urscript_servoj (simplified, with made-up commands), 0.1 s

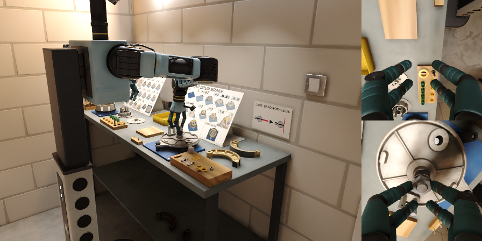R joints 84 21 -105 99 85 -70 -130, 404 -11 106, -5 7 -100, -88 -48 1, 23, tips 18 -20 130, 19 20 131, -19 15 129, -19 -14 129. L joints 82 99 -89 140 -95 85 -137, 303 335 200, -1 0 -100, -100 -3 1, 32, tips 19 24 131, 19 -24 131, -19 -24 131, -19 23 131. Torso joints 812. Base. Camera -319 -1090 527, 55 79 -29, 82 -57 0
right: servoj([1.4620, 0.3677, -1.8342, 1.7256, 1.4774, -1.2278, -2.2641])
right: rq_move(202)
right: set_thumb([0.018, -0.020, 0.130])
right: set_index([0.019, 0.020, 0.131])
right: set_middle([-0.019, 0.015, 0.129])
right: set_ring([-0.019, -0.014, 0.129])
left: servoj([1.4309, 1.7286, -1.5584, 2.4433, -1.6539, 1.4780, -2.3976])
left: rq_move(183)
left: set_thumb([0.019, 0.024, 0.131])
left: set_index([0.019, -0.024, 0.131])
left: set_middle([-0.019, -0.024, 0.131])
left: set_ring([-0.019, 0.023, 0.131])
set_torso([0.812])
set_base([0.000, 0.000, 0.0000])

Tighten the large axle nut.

right: servoj([1.4506, 0.3754, -1.8208, 1.7295, 1.4185, -1.2140, -1.6473])
right: rq_move(236)
right: set_thumb([0.018, -0.015, 0.129])
right: set_index([0.019, 0.010, 0.128])
right: set_middle([-0.019, 0.011, 0.128])
right: set_ring([-0.019, -0.010, 0.128])
left: servoj([1.4318, 1.7283, -1.5574, 2.4430, -1.6526, 1.4793, -2.3977])
left: set_thumb([0.018, 0.024, 0.131])
left: set_ring([-0.019, 0.024, 0.131])
